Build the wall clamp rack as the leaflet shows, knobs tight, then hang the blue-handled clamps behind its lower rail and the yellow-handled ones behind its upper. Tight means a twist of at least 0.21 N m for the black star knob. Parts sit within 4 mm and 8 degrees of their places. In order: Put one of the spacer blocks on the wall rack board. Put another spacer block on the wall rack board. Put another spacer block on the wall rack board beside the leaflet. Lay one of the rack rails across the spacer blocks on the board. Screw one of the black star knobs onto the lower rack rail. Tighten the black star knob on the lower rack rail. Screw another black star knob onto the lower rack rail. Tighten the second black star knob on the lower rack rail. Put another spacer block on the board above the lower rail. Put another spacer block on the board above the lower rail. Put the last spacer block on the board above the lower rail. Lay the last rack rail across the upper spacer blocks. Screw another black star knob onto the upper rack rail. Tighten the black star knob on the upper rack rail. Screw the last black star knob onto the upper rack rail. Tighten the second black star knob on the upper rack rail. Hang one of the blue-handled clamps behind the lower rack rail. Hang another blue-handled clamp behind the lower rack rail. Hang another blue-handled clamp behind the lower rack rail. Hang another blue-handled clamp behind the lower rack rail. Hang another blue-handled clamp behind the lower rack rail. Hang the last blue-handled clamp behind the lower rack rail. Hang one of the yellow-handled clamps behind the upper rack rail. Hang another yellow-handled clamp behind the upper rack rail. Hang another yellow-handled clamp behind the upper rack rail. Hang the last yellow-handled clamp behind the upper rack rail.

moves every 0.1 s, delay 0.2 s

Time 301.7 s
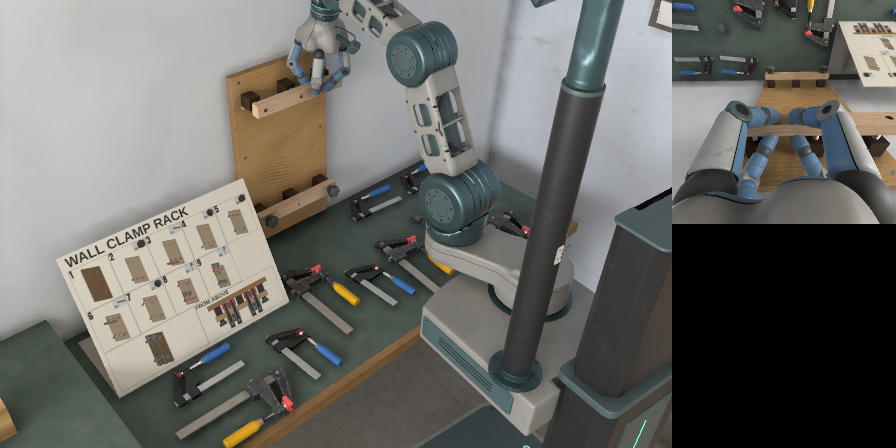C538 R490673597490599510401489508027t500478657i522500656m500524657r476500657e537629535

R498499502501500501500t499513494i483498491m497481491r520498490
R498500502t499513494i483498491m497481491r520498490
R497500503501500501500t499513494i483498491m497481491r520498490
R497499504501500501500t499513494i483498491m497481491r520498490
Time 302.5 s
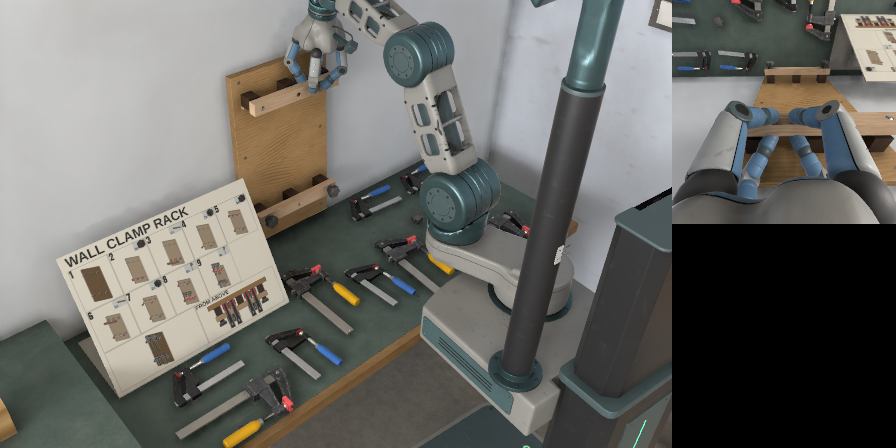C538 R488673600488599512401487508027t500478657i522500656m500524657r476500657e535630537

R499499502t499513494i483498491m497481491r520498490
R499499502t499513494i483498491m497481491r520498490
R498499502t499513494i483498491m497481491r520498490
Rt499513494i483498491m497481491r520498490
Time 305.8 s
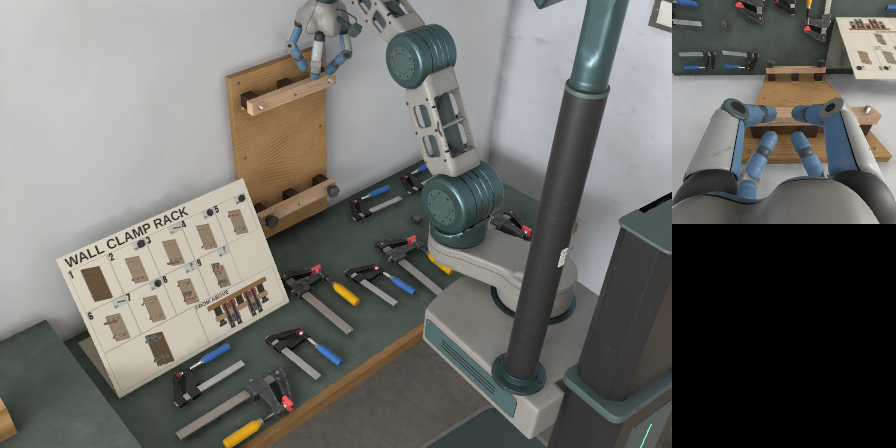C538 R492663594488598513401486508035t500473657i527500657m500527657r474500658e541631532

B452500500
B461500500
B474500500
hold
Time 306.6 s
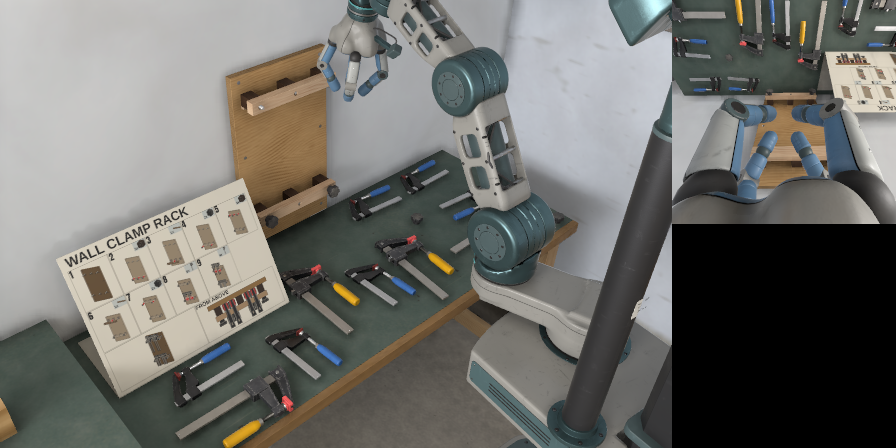C538 R506663572487598513401486508035t500473657i527500657m500527657r474500658e554631512

hold
hold
hold
R505507503500496499500t500494500i505500500m500505500r494500500
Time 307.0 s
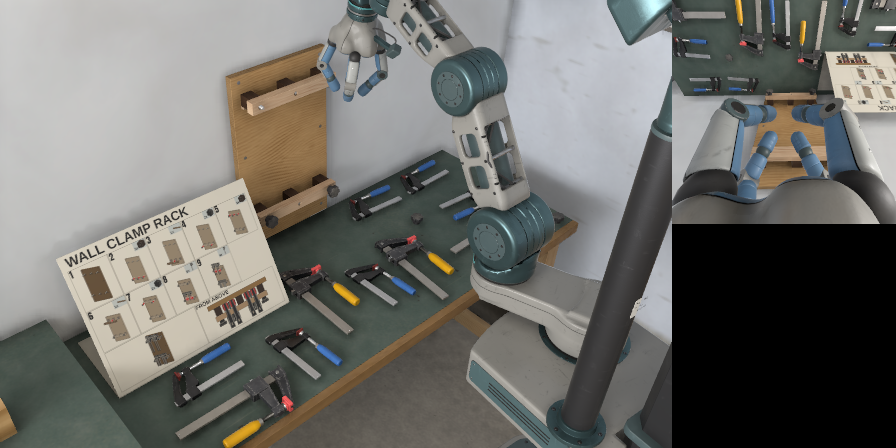C538 R506663572487598513401486508035t500473657i527500657m500527657r474500658e554631512

R509516507500492499500
R513523511500488498500
R516528512500486498500
R518531514500484497500i501500500
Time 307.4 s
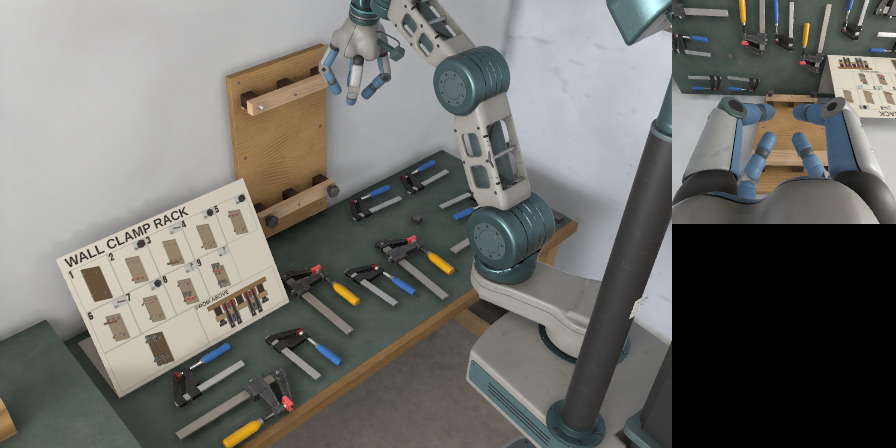C538 R509667574487598512401487500044t500468657i531500657m500531657r469500658e556630512

R519533514500483496500
R519534514500483496500
R519536513500483496500e478523520
R520537514500482496500e477526516
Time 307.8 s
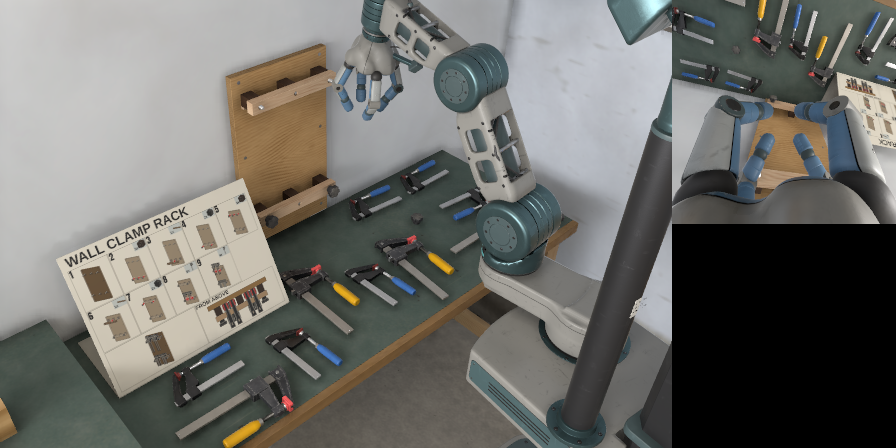C538 R518682581489599509404491474046t500467657i532500657m500532657r468500658e553635521

R519537514500481496500e482527513
R519536516500482495500e487529509
R520535516500482496500e492530502
R519534515500482496500e498532498
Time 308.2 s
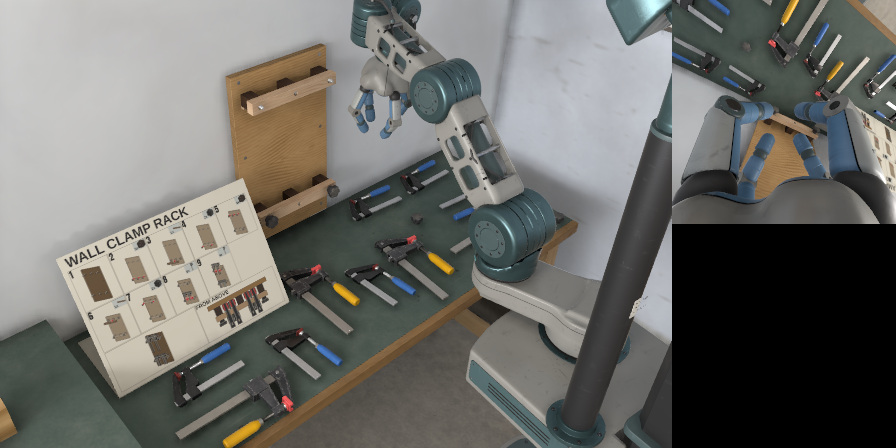C538 R525695586491599506413495452046t500467657i532500657m500532657r468500658e545646527

R519534515501482496500e502532499
R520534517501482497500e506532501
R519533517501482498500e509533502
R520532518501482498500e511532506
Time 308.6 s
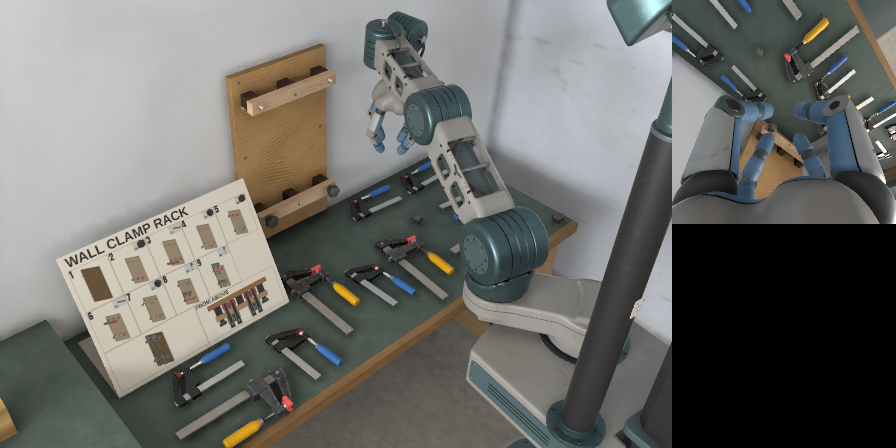C538 R533710593495600503428499430046t500467657i532500657m500532657r468500658e546660528

R521531520501481498500e513531510
R522530523500481499500e516531514
R522529523500482499500e517531516
R521529522500482499500e518532516
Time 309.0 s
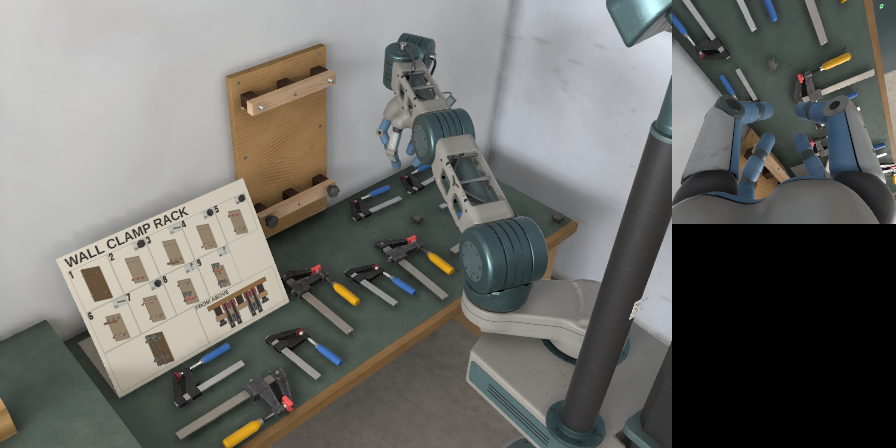C538 R542724600498600502450501413046t500467657i532500657m500532657r468500658e552672533

R519531519500482499500e518534515
R516532515500482500500
R512535511500482500500
R507539508500485499500
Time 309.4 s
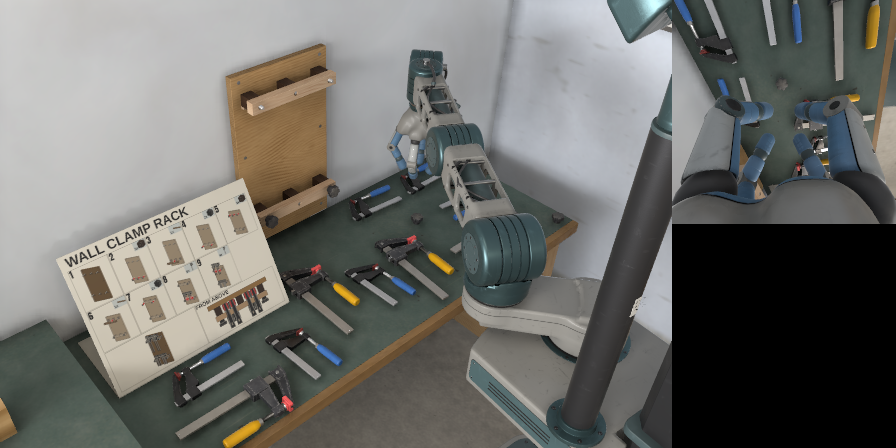C538 R551737609500600500475500403046t500467657i532500657m500532657r468500658e559684539

R503545504
R500543501501498500500
R499536500
R500522500
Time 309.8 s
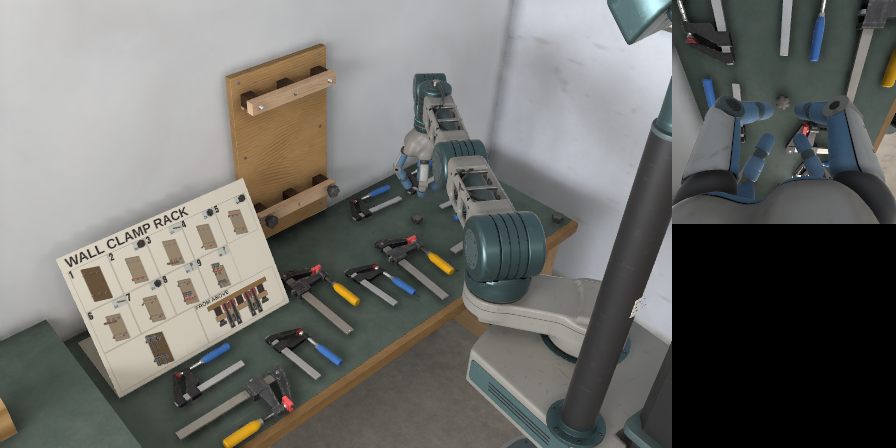C538 R554757612501600499492499400046t500467657i532500657m500532657r468500658e561694540

hold
Re502474502
R500500500
R500500500
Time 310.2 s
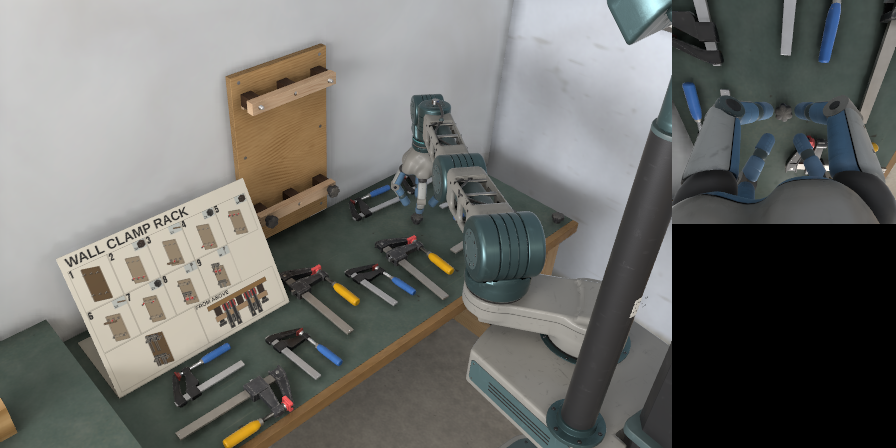C538 R554763612500600500492500400046t500467657i532500657m500532657r468500658e561697540

hold
hold
R500503500500503500500
R499508500500506500500
R498513500500509500500
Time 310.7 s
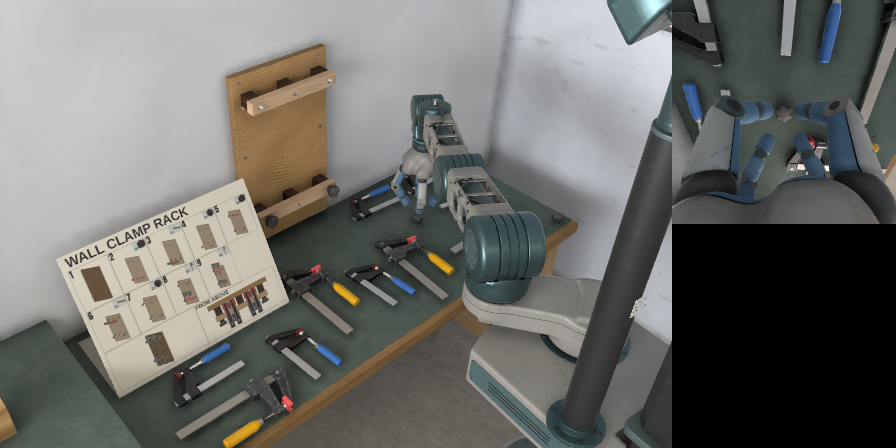C538 R554763612500600500491500400046t500467657i532500657m500532657r468500658e561697540

R498516501500511500500
R498517501500509500500
R499516500500505500500
R500514500e500486502
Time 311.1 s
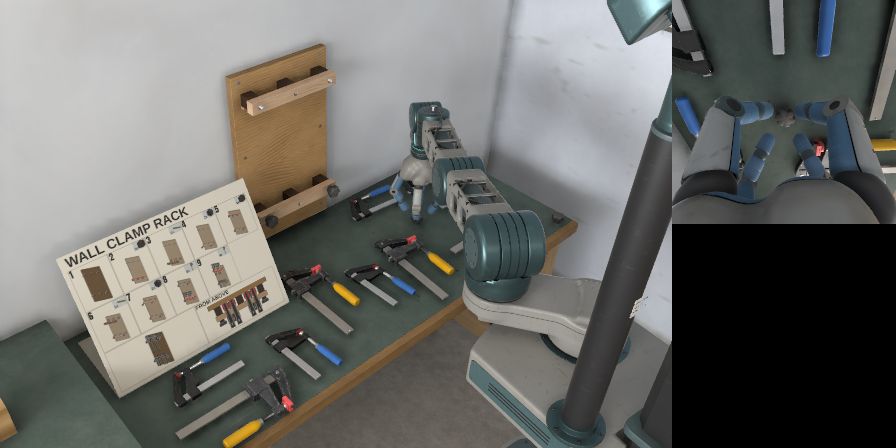C538 R553770612500600500477500403046t500467657i532500657m500532657r468500658e561700540

R500510500500501500500
hold
hold
hold
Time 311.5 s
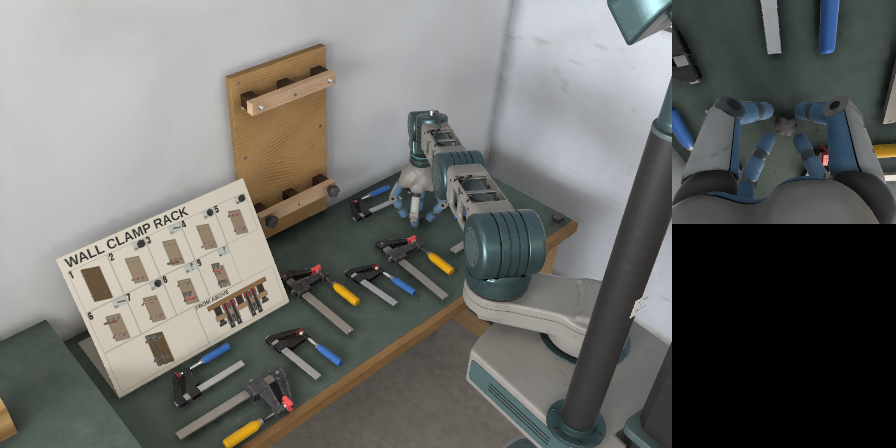C538 R553774612501600499475500403046t500467657i532500657m500532657r468500658e561697542

R500500500
Rt500505500i495500500m500496500r505500500
hold
Rt500505500m500496500r505500500
Rt500505500i495500500m500496500r505500500
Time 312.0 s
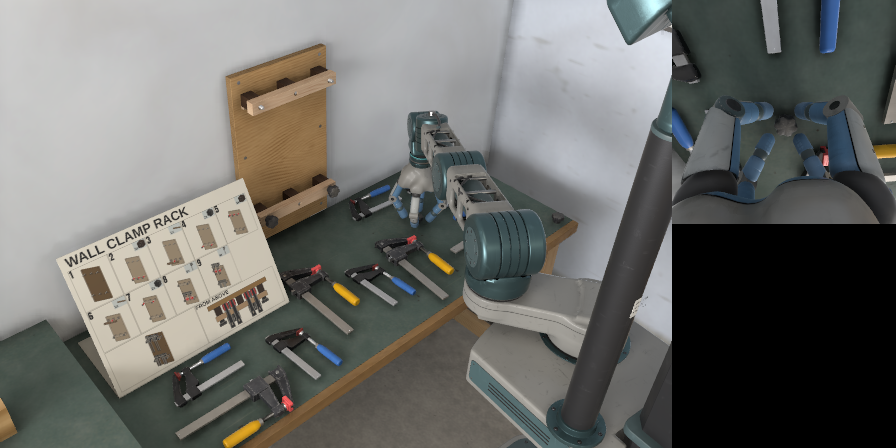C538 R553774612501600500475500403042t500470657i530500657m500531657r470500658e561697541

Rt500505500i495500500m500496500r505500500
Rt500505500m500496500r505500500
Rt500505500i495500500m500496500r505500500
Rt500505500i495500500m500496500r505500500
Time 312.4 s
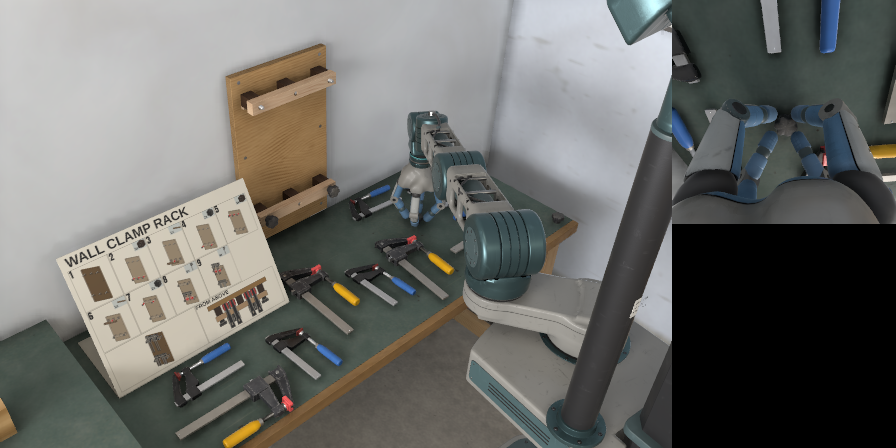C538 R553774612501600500475500403031t500476657i525500657m500526657r475500658e561697541

Rt500503500i501500500m500501500r501500500
Rt500504498i493500497m500493497r507500497
Rt500508495i486500493m500486493r514500492
Rt500511494i481500490m500481491r519500490
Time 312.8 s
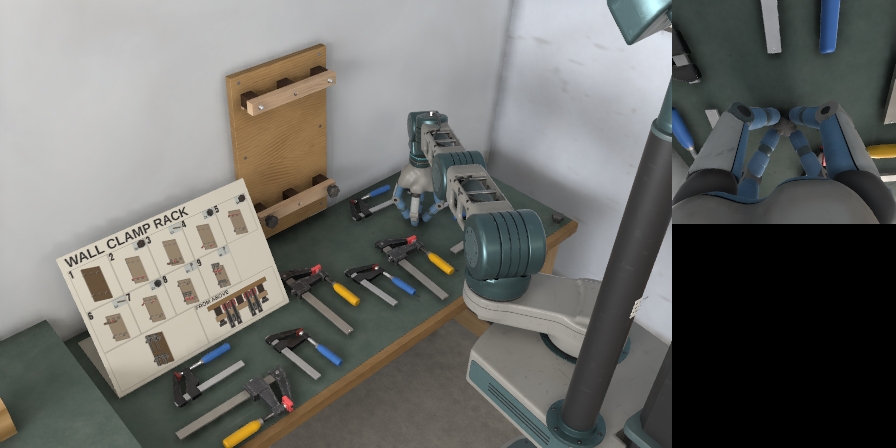C538 R553774612501600500475500403027t500479658i524500658m500525658r478500658e561697541

Ri482500491
hold
hold
hold
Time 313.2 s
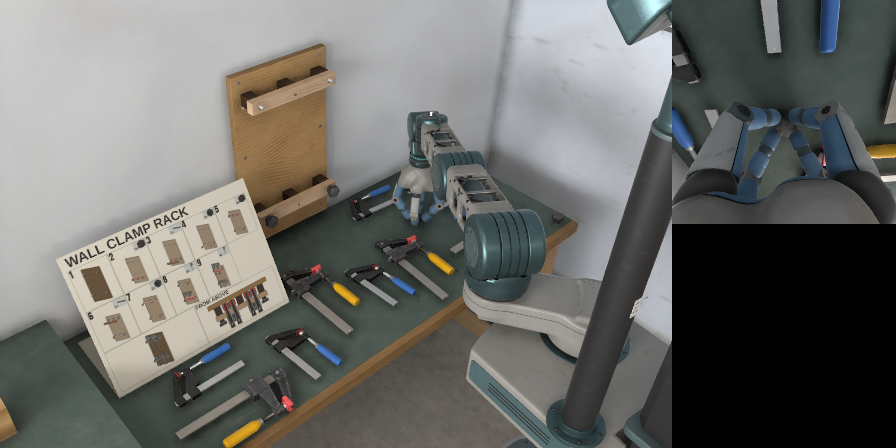C538 R553774612501600500475500403024t500481657i522500657m500523657r479500657e561697541

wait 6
R500489500
R500477500501500501500
R500465499503501503500
R500458498505501505500
R498458496508502508500
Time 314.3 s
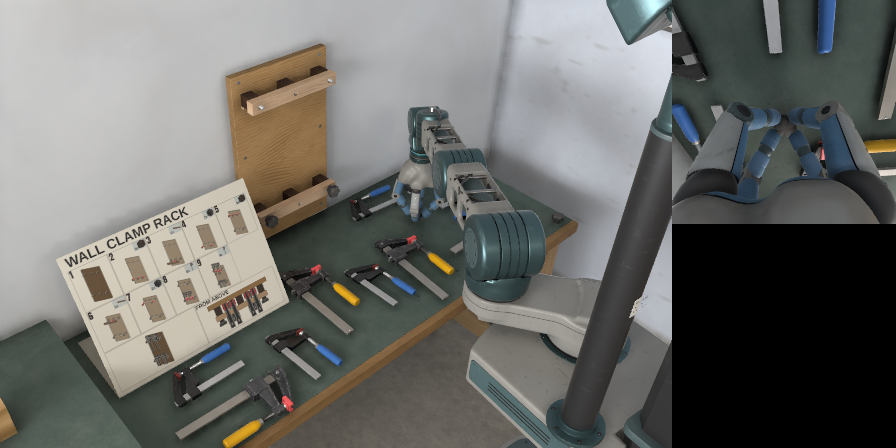C538 R553768612499600501475501403023t500481657i522500657m500523657r479500657e562692539

R495461494511502511500
R492464491512503513500
R490465488512503513500
R488467487513502513500
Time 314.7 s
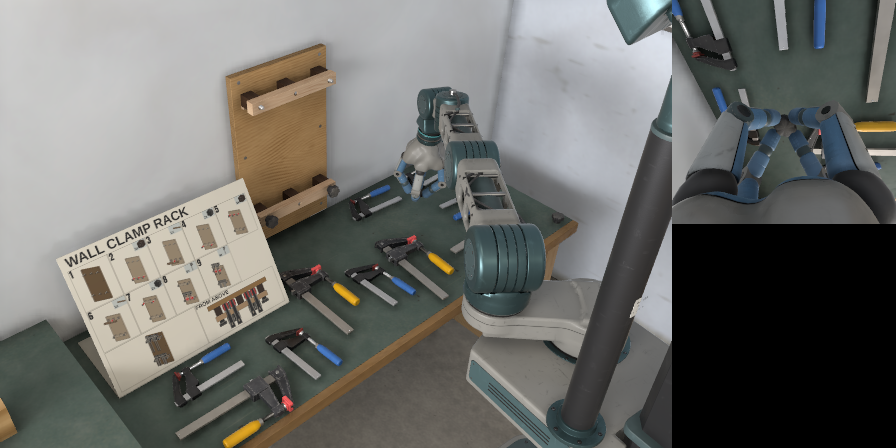C538 R551750610488598515471511405023t500481657i522500657m500523657r479500657e567681528

R487468487513502513500e514489463
R486467488513502513500
R486466489513502513500
R484464488513501513500
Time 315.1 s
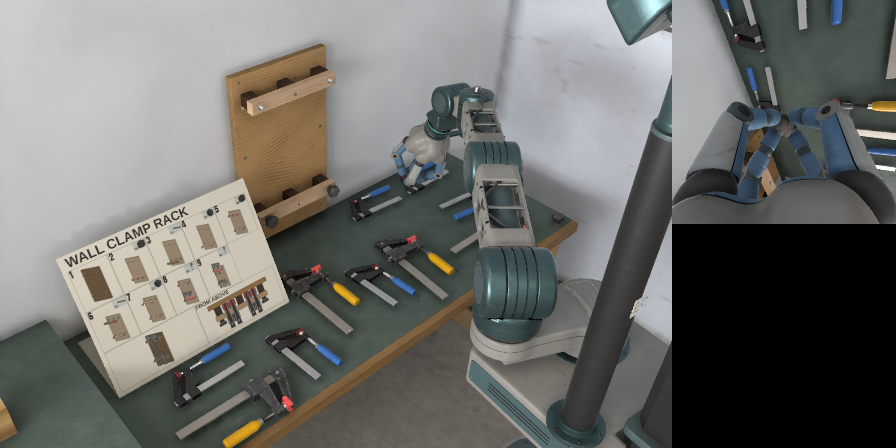C538 R545736606471589534465523409023t500481657i522500657m500523657r479500657e573675512

R483462487513500512500
R481462488512500511500e510481470
R481465489511500511500e505462473
R480465488512500511500e502452474
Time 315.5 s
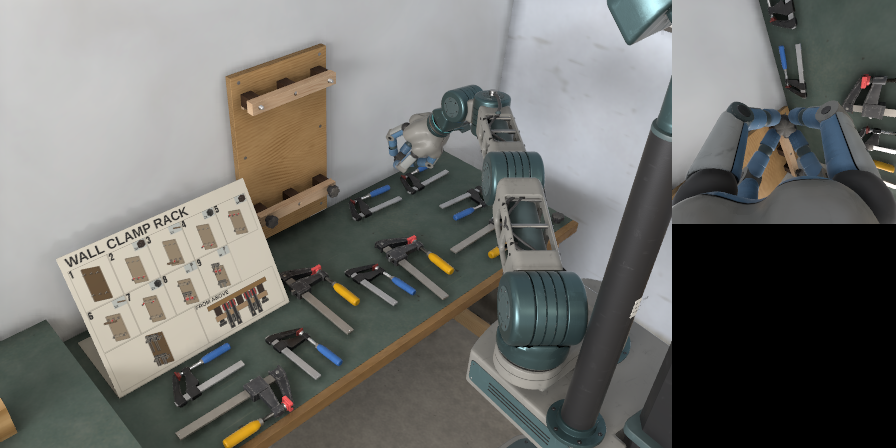C538 R536717600455572553458535416023t500481657i522500657m500523657r479500657e578670498

R478462487513500511500e499455474
R476461486513500511500e498466476
R475463488513500511500e498476479
R476465490514500512500e497482483
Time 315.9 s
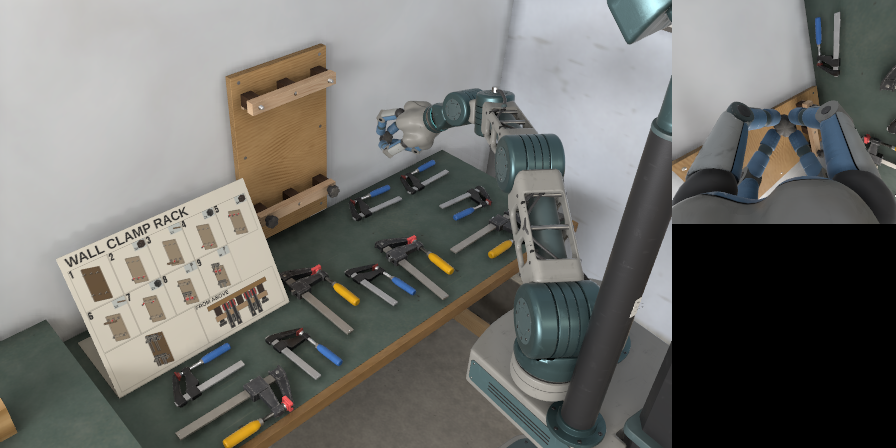C538 R528703596446556563452541423023t500481657i522500657m500523657r479500657e578652487

R478467492514500512500i483501491r517501491e496486487
R477470494513500512500i483501491r517501491e494490493
R478473497513499512500i483501492r517501492e492493499
R479479503514500512500i483501492r517501492e488499507
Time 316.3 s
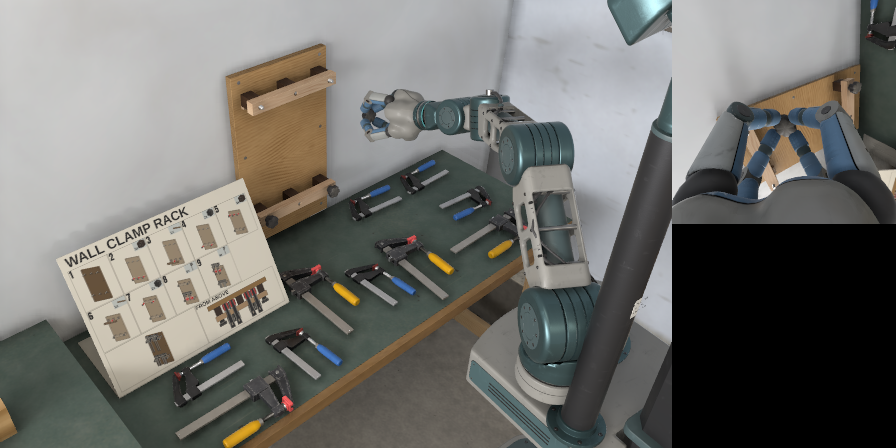C538 R517687593439532572444548432023t500481657i522500657m500523657r479500657e576645481

R477482510514500512500i483501492r517501492e485505515
R478488515511500510500i483501492r517501492e484510519
R482494518507500506500i483501492r517501492
R488498514504500503500i483501492r517501492
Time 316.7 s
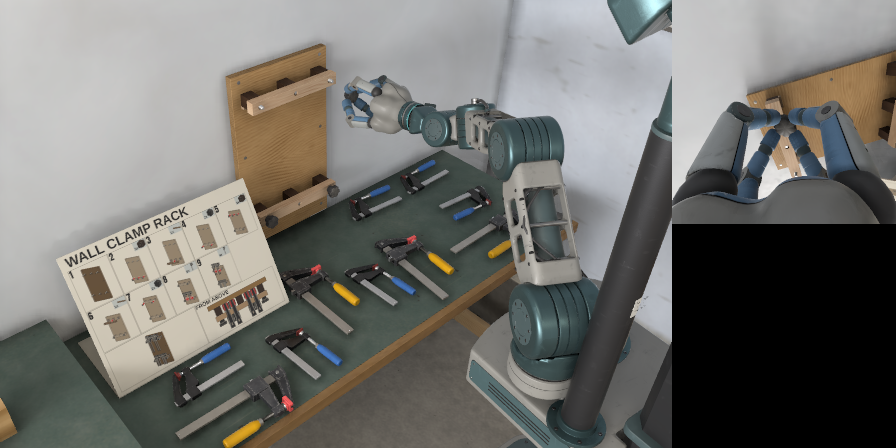C538 R508677595435507576436550441023t500481657i522500657m500523657r479500657e570646486

Ri483501492r517501492
Ri483501491r517501491
Ri483501491r517501491
Ri483501491r517501491
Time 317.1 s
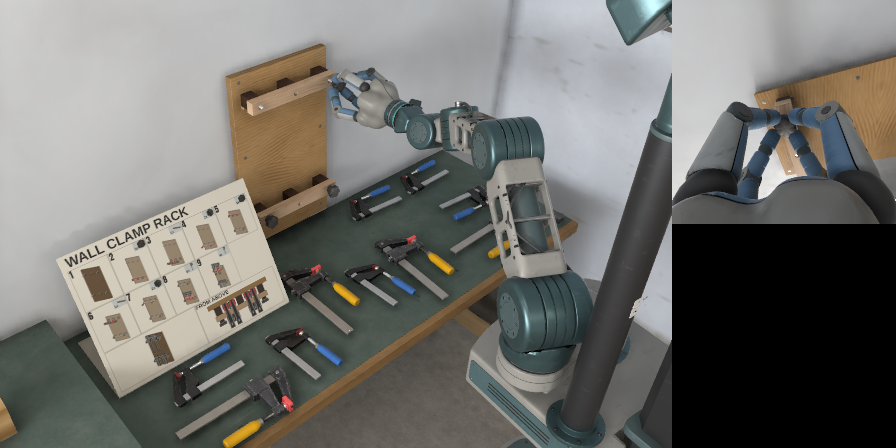C538 R504676599435500576434550444023t500481657i522500657m500523657r479500657e568649489

Ri483502492m501483492r517502492
Ri483502492m501483492r517502492
R500500501503500497500i483502492m501483492r517502492
R499501501507500492500i483502491r517502491
R498500501510500489500i483502491r517502491
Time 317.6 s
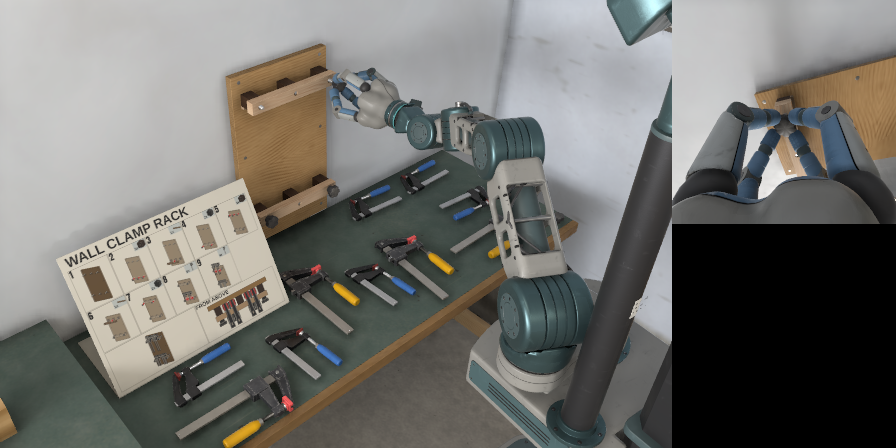C538 R504676599435500576434551444023t500481657i521500657m500523657r479500657e568649489

R498500501511500488500t500509496i483502492m501483492r517502492
R498500502509500489500i483502492m501483492r517502492
R498500502507500491500i483502492m501483492r517502492
R498499502505500494500i483502491r517502491
